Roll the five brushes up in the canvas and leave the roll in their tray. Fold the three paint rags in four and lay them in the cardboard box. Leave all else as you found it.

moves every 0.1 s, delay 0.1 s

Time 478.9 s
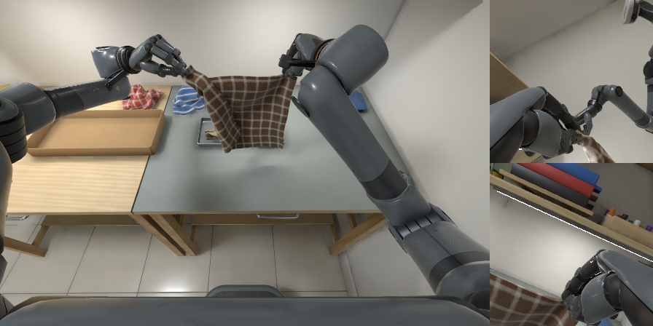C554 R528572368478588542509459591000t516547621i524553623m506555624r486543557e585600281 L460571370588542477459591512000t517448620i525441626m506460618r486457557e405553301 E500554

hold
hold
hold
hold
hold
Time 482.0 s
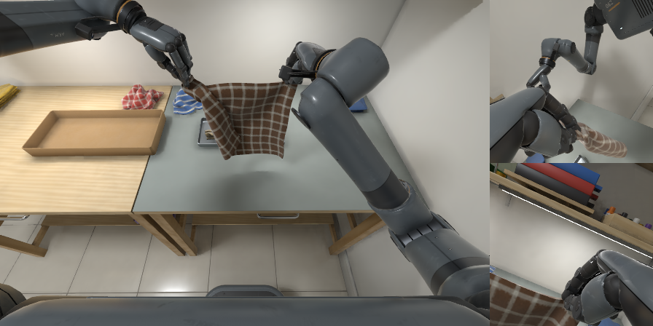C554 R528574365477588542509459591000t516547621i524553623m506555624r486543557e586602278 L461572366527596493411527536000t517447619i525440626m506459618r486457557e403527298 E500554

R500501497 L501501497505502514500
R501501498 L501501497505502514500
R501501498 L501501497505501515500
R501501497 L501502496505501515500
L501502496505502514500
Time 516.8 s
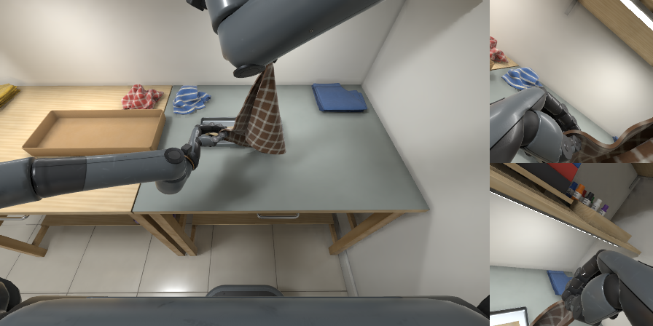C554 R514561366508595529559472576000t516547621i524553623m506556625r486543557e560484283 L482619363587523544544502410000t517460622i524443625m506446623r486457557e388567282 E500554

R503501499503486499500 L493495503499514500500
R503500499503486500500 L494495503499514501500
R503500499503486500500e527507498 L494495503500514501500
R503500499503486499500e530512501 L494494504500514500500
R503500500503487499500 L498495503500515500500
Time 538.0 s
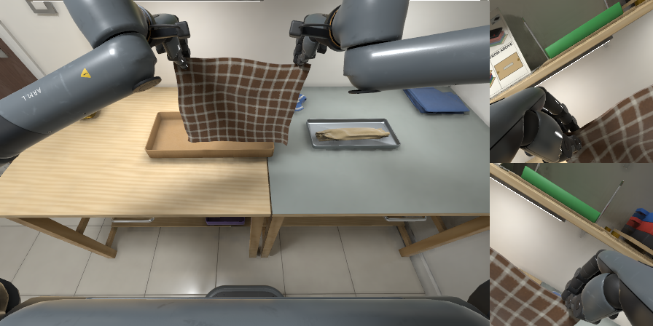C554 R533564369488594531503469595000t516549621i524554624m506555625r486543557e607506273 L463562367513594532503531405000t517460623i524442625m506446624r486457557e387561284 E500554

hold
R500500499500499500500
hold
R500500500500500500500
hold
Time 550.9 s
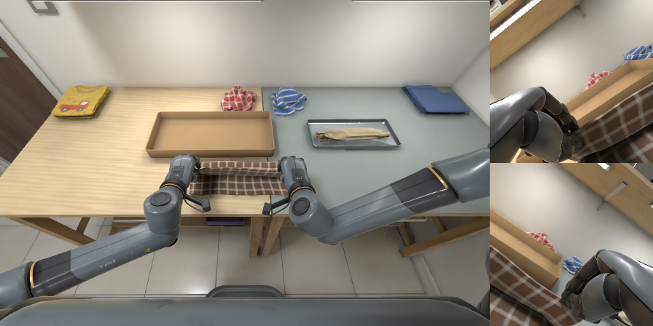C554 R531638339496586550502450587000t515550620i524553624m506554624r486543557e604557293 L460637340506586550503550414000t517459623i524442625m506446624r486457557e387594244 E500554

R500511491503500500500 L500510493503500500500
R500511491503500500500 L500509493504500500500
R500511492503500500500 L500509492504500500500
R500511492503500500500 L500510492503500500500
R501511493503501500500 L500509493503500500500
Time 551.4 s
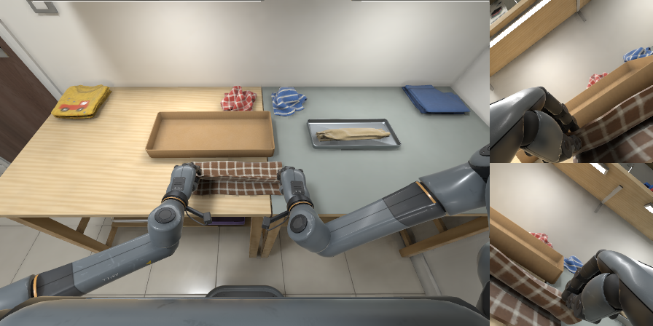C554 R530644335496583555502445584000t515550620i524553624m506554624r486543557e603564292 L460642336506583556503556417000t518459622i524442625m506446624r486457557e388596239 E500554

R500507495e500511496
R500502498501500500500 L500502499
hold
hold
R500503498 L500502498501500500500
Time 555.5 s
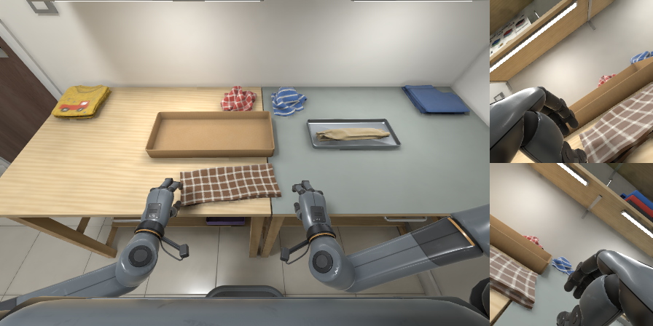C554 R541642320496579562503438579029t516524623i526570625m506570625r487540567e613569279 L448641320506579562503562421031t517477624i526430624m506430625r487460567e379582228 E500554

hold
R495497501497493499500t500498500i500502500m500502500 L504498506498506501500t500501500i500498500m500498500
R488494503495486497500t500497500 L508495512495512503500t500502500
R485493505494483496500t500497500i500503500m500503500 L509494515494515504500t500503500i500497500m500497500
R484495506494482496500 L508495514494515504500
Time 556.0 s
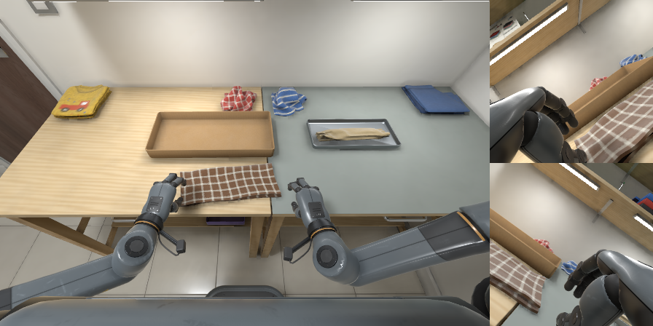C554 R537641321491581557491442581033t516522623i526572625m506571625r487540567e614565279 L450639323510581557492558419033t517478624i526428624m506428625r487460567e377579231 E500554

R484495505494482496500t500497500i500503500m500503500 L508494514494515504500t500503500i500497500m500497500
R484494504494482496500e505481496 L508494514493515504500i500498500m500498500
R484494503493482496500t500496500i500503500m500503500 L508494514493515503500t500504500i500497500m500497500
R484494504493482496500t500498500 L508494514494515503500t500502500
R484494505494482496500t500497500i500503500m500503500 L508494514494515504500t500504500i500497500m500497500
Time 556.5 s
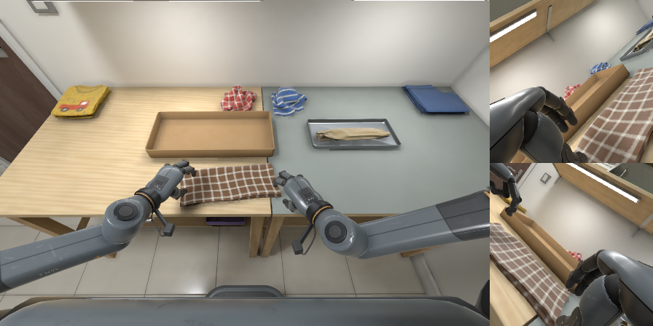C554 R528638323481589542460454579041t516518623i526576625m506575625r487540567e616553278 L454637331518588543466547419041t517482624i526424624m506424625r487460567e374571240 E500554

R484494505494482496500 L508494515494515504500t500502500
R484494504494482496500t500496500i500503500m500504500 L509494515494515503500t500504500i500497500m500497500
R484494504494483496500t500498500m500502500 L509495515494515504500t500502500
R483498504496483495500t500497500i500503500m500502500e489488515 L511498513494514505500t500503500i500497500m500498500
R481502505498482493500m500502500 L514501511495514505500m500498500
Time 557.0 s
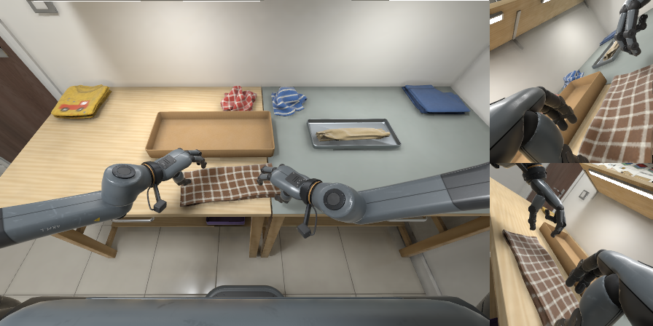C554 R519636325477594526432466565048t516514623i526579625m506580625r487540567e615545281 L459634338521594527441534427049t517486624i527421624m506420625r487460567e374563255 E500554

R480505505500482492500 L515503510495514505500
R479505505500483492500t501498500i500502500m500502500 L515504509495514505500t500502500i500498500m500498500
R479504504500483492500 L515503509495514505500i500499500
R480504504500482493500t500498500 L515504509495514506500i500498500
R480505504500482493500m500501500 L516504510495514506500i500499500m500499500
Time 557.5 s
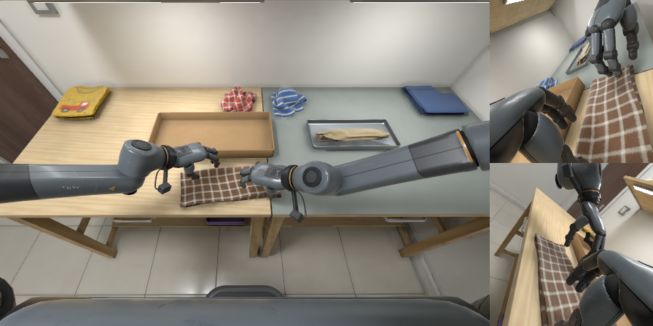C554 R507639327484597519411478539054t517512623i527582625m506582625r487540567e605542293 L467637343518598513421522443054t517489624i527418624m506418625r487460567e381553275 E500554

R480504504501483492500i500501500m500502500 L516504510495514506500t500501500i500499500m500498500
R479504504501483492500t500499500 L516504510495514505500i500499500m500499500
R479504504500482492500t500498500i500502500 L515504509495514505500t500502500m500499500
R479504504500482492500 L515504509495514506500i500499500m500499500
R480504505500483493500i500502500m500501500 L516504510496514506500t500502500i500498500m500498500e531494525
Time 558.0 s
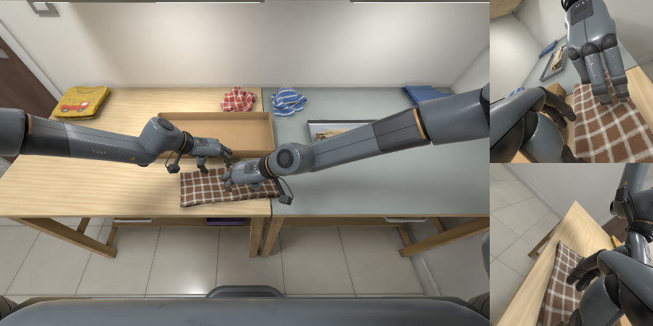C554 R496642329493599515401492507057t517510623i527584625m506584625r487540567e593542303 L476640348509600500407509465057t516490624i527417624m506416625r487460567e395543294 E500554

R480505504500483493500 L517505510496514505500e532500523
R481504504500484493500 L515505509495513505500e531499520
R487501503501490495500 L509501506497508503500e520498512
Le505501503
Re503504500
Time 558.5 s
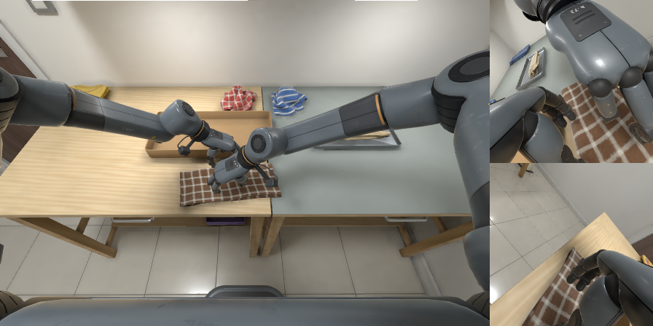C554 R488643331500599515402503482059t517509623i527585625m506585625r487540567e580543309 L482641352501600492401500484060t516491624i527415624m506415625r487460567e410540304 E500554

hold
R501501500
L501501500
hold
hold
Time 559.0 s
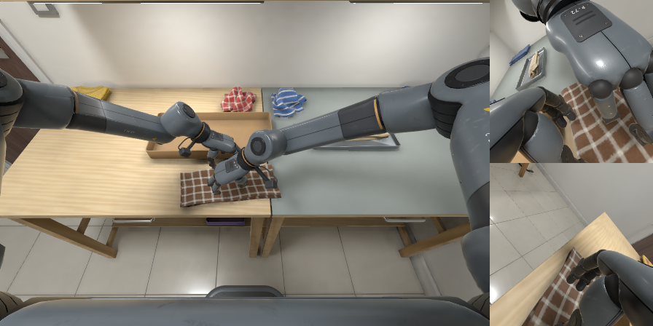C554 R488644331500599515402503482059t517509623i527585625m506585625r487540567e580546309 L482642352501600493401500484060t516491624i527415624m506415625r487460567e410542305 E500554

R500499499
hold
hold
hold
R500508500 L500507499
R501515500 L501515498
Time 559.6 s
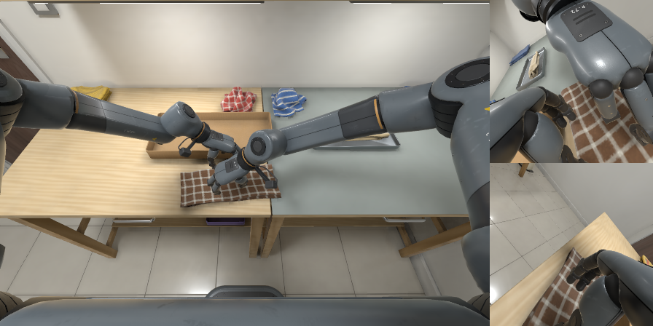C554 R488644331500599515402503482059t517509623i527585625m506585625r487540567e580545309 L482642353501600493401500484060t516491624i527415624m506415625r487460567e410542305 E500554

R502519500 L502520497
R502518501 L501518498
R501514500 L501514498
R500508500 L500508499
R500505499 L500506499
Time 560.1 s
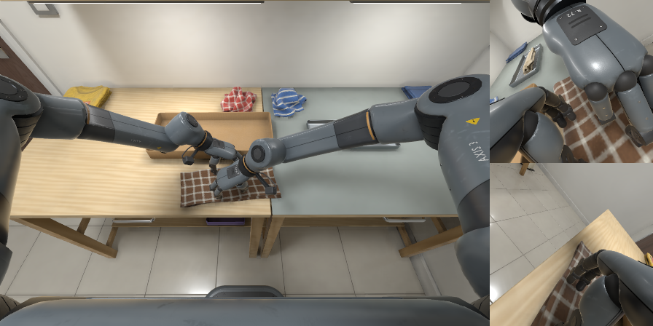C554 R488653331500599515402503482059t517509623i527585625m506585625r487540567e579552309 L483651351501600493401500484060t516491624i527415624m506415625r487460567e411548305 E500554

R501506500 L500507499
R501506500m500501500 L499506499500500501500
Rt500502500i500498500m500499500 Lt501498499i500502500m500502500
Rt501507500i500497500m500497500r500500499 Lt501495500i500503500r500500499
Rt501513500i500495500m500495499r500500497 L499505499t501484499i499509500m500508500r500500497
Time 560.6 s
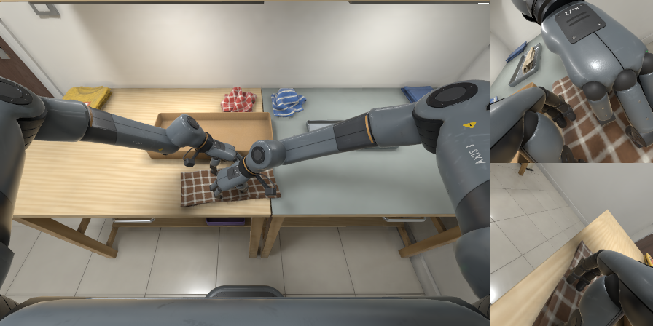C554 R488653332499599515402502482059t516509623i527584625m506584625r487540567e580554309 L483652352501600494401500484060t516492624i527416624m506416624r487460567e411549306 E500554

Rt501516499i499492500m500493499 Lt502474497i499514499m500513499
Rt501515499i499491500m500492499r500500497 Lt502475496i499514499m500514498r500500497
Rt501510498i499491499m500493499r500500497 Lt501485497i499511499m500511499r500500497
Rt500504499 Lt500495499
Rt500499500i500496500m500499500r500500499 Lt499503501i500501500m500501501r500500499
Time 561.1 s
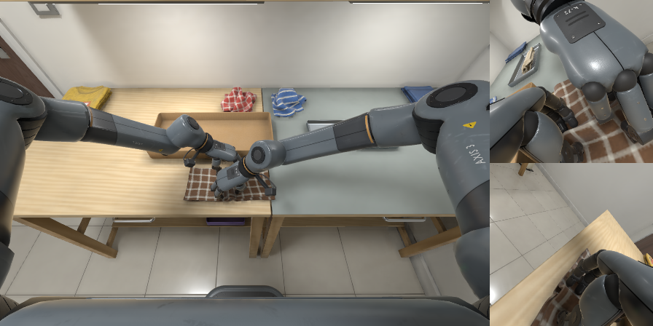C554 R488653332499599515402501482034t517526622i526578624m506575623r487540563e580554309 L483652352501600493401500484020t518467621i526430624m506430622r487459563e412549306 E500554

Rt500492501i500500501m500503501r500500503 Lt499512503i501494501m500494502r500500503
Rt500489502i500501501m500505502r500500505 Lt499517503i501490501m500491502r500500505
Rt500489501i500502500 Lt499517502i501490501m500490502
Rt500491501m500504501 Lt499515501i501491501m500491502
Lt499511500m500492501
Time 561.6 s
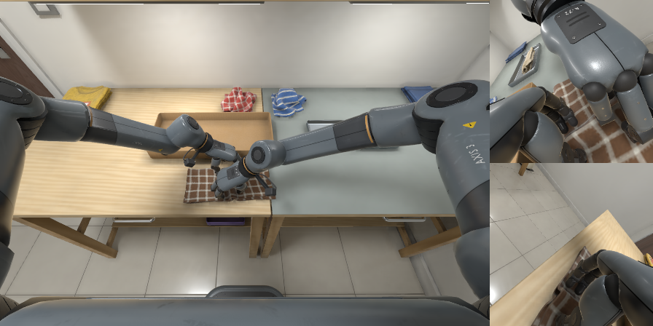C554 R488653332499599515402502482042t517518623i526577624m506577625r487540566e580554309 L483652352501600493401500484037t517479623i526425624m506426624r487460566e412549306 E500554

Rt500495500i500502501 Lt499508500i500495500m500493501
Rt500501500i500499501m500499500 Lt500503500i500499500m500497501
Rt501509499i500498500m500497499 Lt500492500i500502500m500501501
Rt501519497i500494499m500492498r500500497 Lt501479497i499509499m500508499r500500497
Rt502526494i499489498m500488497 Lt503466493i499515498m500514497
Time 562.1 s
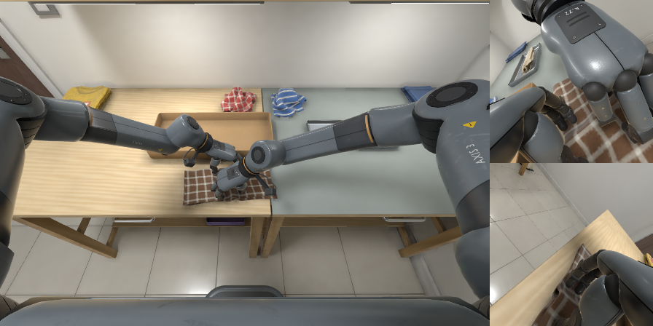C554 R488653332499599515402502482044t517516624i526577624m506577624r487540566e580554309 L483652352501600493401500484049t517487624i526421625m506422624r487460567e412549306 E500554

Rt502524494i499487498m500488497r500500497 Lt504464488i499518496m500517495r500500497
Rt502514497i499490499r500500497 Lt502478492i499514497m500513497r500500497
Rt501504500m500496500r500500497 Lt501491497i499508499m500508499
Rt500499501i500496500m500499501r500500497 Lt500498500i500505500m500504500r500500499
Rt500497502m500500502r500500497 Lt499510503i500498501m500498501r500500503
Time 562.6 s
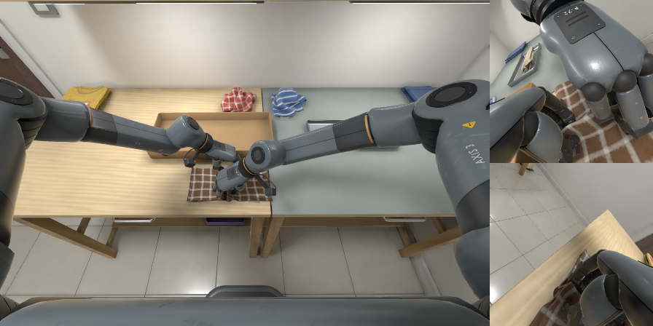C554 R488654332499599515402502482011t517539620i525568623m506565622r487540561e580554309 L483652352501600493401500484007t519458619i525435623m506435622r487459562e412549306 E500554

Rt500496502i500498501 Lt498518504i501494501m500494502r500500505
Rt500496502r500501498 Lt498518504i501493501m500494502
Rr500502500 Lt498516503i501493501m500494502
Rt500497501r500501501 Lt499512502m500495502
Rt500497501m500500501r500500503 Lt499509501i500496501m500495502
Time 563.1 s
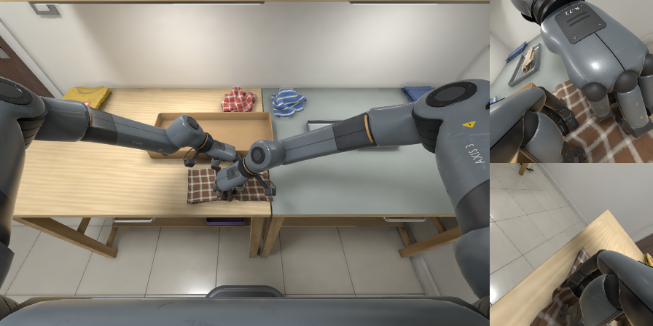C554 R488653332499599515402502482014t517534622i525566624m506565623r487541558e580554310 L483652352501600493401500484028t517475623i526430624m506431623r487459566e412549306 E500554

Rt500497501 Lt499501501i500500501m500499502
Rt500495501i500500501m500501501r500499503 Lt500493499m500501500
Rt500493501i500502500m500503500r500499504 Lt501484497i500505499m500504499r500500498
Rt500492501i500503500m500504500r500499505 Lt502476494i499509498m500509497r500500497
Rt500493500m500504500r500500504 Lt502482495i499508498m500507498
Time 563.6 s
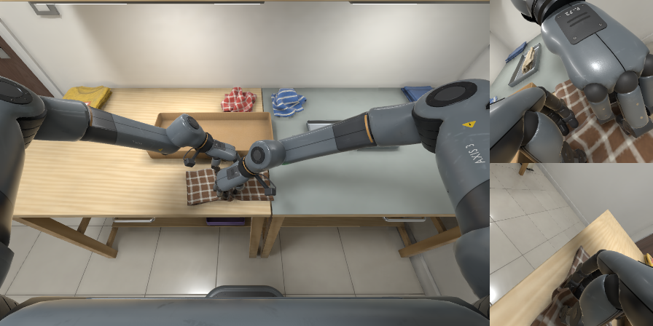C554 R488653332499599515402502482018t517531623i525566624m506565624r487540563e579554310 L483652352501600493401500484028t517474623i526430625m506431624r487459566e412549306 E500554

Rt500493501i500503501m500504501 Lt500493498i500504499r500500497
Rt500494501 Lt499501501i500501500m500501501r500500497
Rt500501500i500501500m500500501
Rt501510498i500497499m500496499r500500498 Lr500500497
Rt502518495i499493498m500492497r500500497 Lt499502501
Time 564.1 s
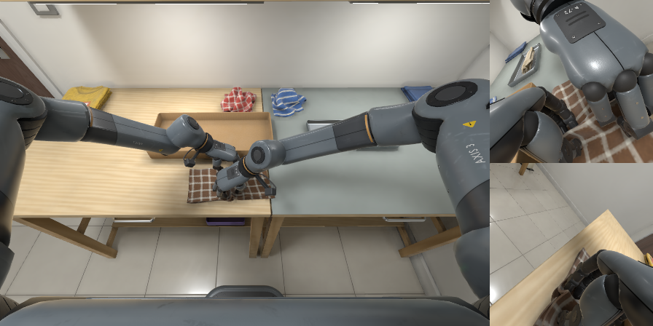C554 R488653332499599515402502482025t517526623i525567624m506568624r487540567e579554309 L483652352501600493401500484011t518463621i525435624m506436623r487459561e412549306 E500554

Rt502519494i499492498m500491496 Lt499503501i500500501r500499498
Rt503523491i499488497m500489496r500500497 Lt500499500i500502500m500502500
Rt503522491i499487497m500490496r500500497 Lt500494498i500504499m500504499r500499499
Rt504523490i499486496m500489496r500500497 Lt501486495i499508498m500508498
Rt504524489i499485496m500488496r500500497 Lt502478490i499512496m500512495
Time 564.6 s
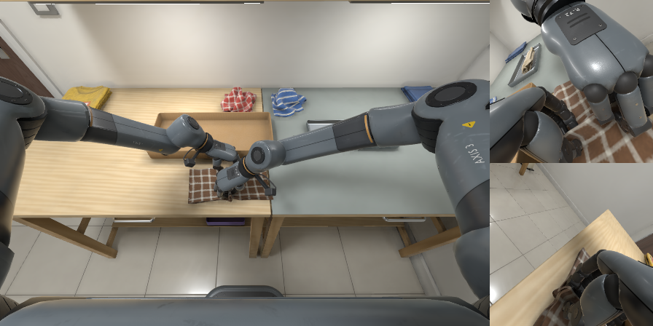C554 R488654332499599515402502482005t516540620i525563623m506561622r487541562e579554309 L483652352501600493401500484010t518463621i525436624m506437623r487458559e412549306 E500554

Rt505525488i499484495m500487495 Lt503474488i499514495m500514494r500499499
Rt505526487i499483494m500486494r500501497 Lt503474487i499514495m500514494
Ri499483494m500486494 Lt503474487m500515494r500499499
Rt505527487i499482494m500485494 Li499514495r500500499
Rt505527486m500485493r500501499 Lt503473487i499515495
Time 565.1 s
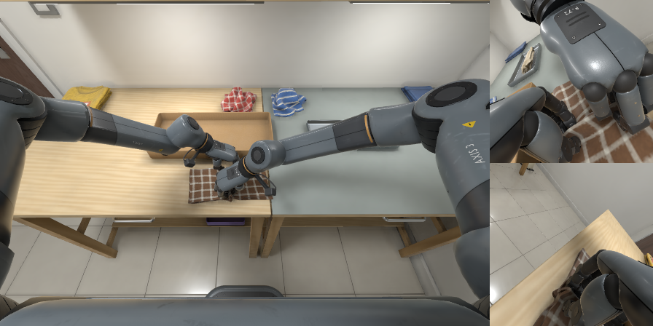C554 R488653332499599515402502482003t516541621i525562624m506559623r487541558e579554309 L483652352501600493401500484004t518459621i525439623m506438623r486457557e412549306 E500554

Rt505528486 Lm500516493
Ri498482493m500485492r500501499 Lt504473486
Lt504472486i499516494m500517493
Rt505529485
hold
Lt504471485i499516494m500517492
Li499517494m500518492
hold
R501502501 L499502501
R501498501 L498498501i499517493
R501494501 L498494500t504470484
R500490500i498481493 L499490500m500518491
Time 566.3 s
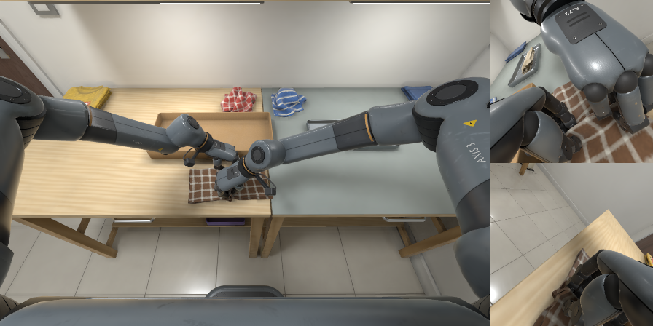C554 R488653331500599515402502482003t516541621i525562624m506559623r486543556e579553309 L483651351501600493401499484003t518460622i525440624m506440624r486457557e411548306 E500554

R500488499 L500488500
R500488500 L501489499
R500489500m500484492 L501489499
R500489500 L500489500
R500489501t505530485 L500488501
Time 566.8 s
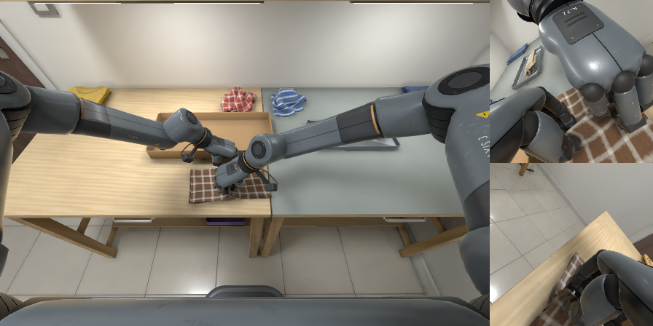C554 R488647331500599515402503482003t516540621i525561625m506559623r486543556e580548309 L483646351500600493401499484003t518460622i525440624m506440624r486457557e411544305 E500554

R500489501 L500489500
R500488500i498481492 L500489500
R500488499m500484492 L500489500
R500492499i498480492 L501491500
R500496500t505530484m500483492
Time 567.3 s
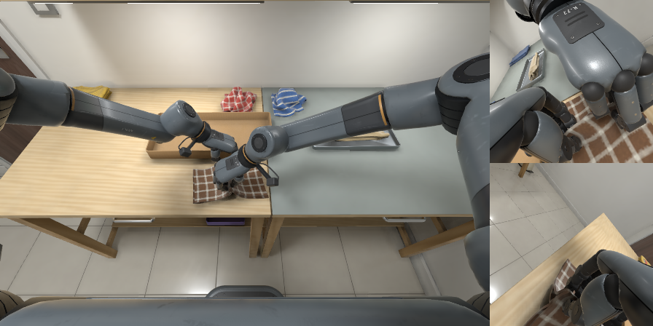C554 R488641331500599515402503482003t516540622i525561625m506559624r486543556e581543309 L483640351500600493401499484003t518460622i525440624m506440624r486457557e410539304 E500554

L500499500
Rt505531484
hold
Rm500483491
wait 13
Lt504469484
hold
hold
R499492499 L500492500500501500500
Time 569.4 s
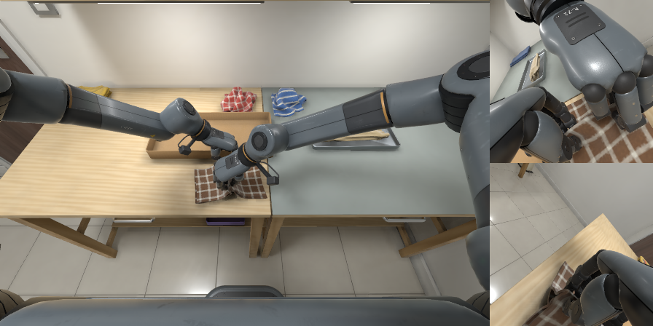C554 R488640331500599515402503482003t516540622i525561625m506558624r486543556e581542309 L483638351500600493401499484003t518459622i525440624m506440624r486457557e410538304 E500554

R499485499500501501500 L499484501500502499500i499518493
R499481500500502501500 L499480501500502499500
R499481500499502501500 L500481500500502500500
R499482500500502501500 L500482500500502500500
R499483500500502501500 L499482500500502500500
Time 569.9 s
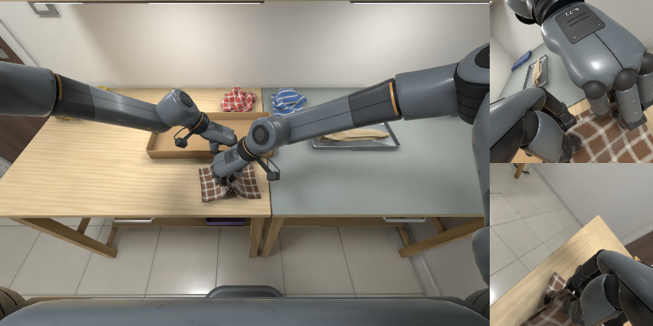C554 R488633331499599515401501484003t516540622i525561625m506558624r486543556e582537308 L483631352501600493401500487003t518459622i525440624m506440624r486457557e409533303 E500554

R499482500500502500500 L500481500500502500500
R499481500500502500500 L500480500500502499500
R499481500500502501500 L500480501500502499500
R498482500499502501500 L500481501499503500500
R496483502499503501500 L498483502499503500500
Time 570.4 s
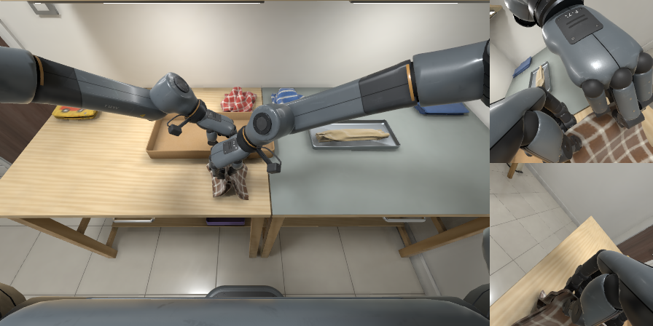C554 R487623332498599515401500488003t516540622i525561625m506558624r486543556e584530306 L483621352502600493400501490003t518459622i525440625m506440624r486457557e408528301 E500554

R494484503500503500500 L496485503500503500500m500518491
R492484504500503500500i498480492 L494485504500503500500
R491484504500503500500 L493484504500502500500
R492485505500503500500 L494485504500502500500m500518491
R492485505500503500500 L495485505500503500500
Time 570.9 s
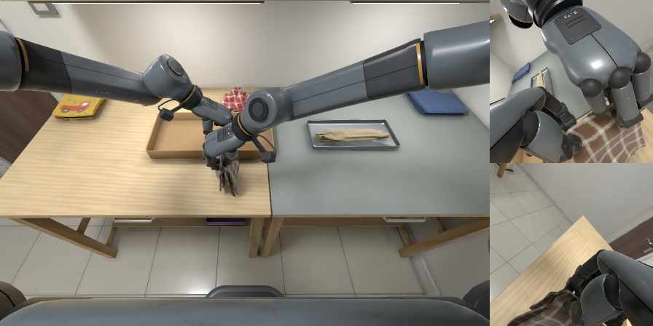C554 R484614333498599515400499493003t516540622i525561625m506558625r486543556e581523305 L480612353501600493400501495003t518459622i525440625m506440624r486457557e407524299 E500554

R492485505500502500500i498480492 L494485505500503500500
R492485504500502500500 L494485505500503500500m500518491
R492485503500503500500 L494486505500503500500
R492486503501503500500 L495487504500503500500
R495491502 L497491502
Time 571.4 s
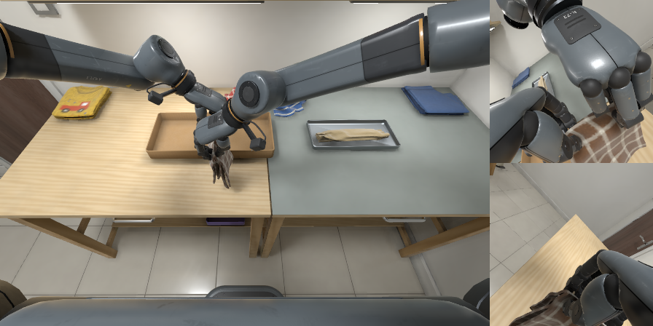C554 R480606336499599515400499498003t515540622i525560625m506558625r486543556e578518304 L477604356501600493400501500003t519460622i525440625m506440625r486457557e407521298 E500554

hold
hold
hold
hold
B501500500
